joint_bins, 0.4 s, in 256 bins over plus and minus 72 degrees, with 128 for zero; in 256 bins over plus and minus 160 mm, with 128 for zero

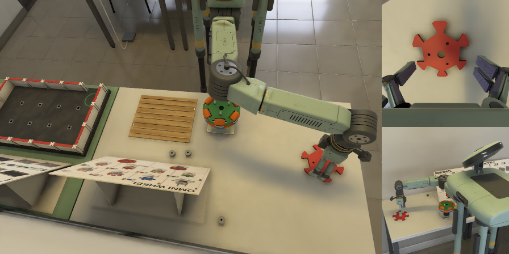R joints 1 99 -96 80 -79 87 10, 685 375 36, -1 -1 -100, 93 -36 -1, 120. Torso joints 614. Base. Camera 1018 71 838, -45 -18 -88, -17 98 -12

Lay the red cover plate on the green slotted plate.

126 126 127 126 127 127 127 255 128 128 128 128
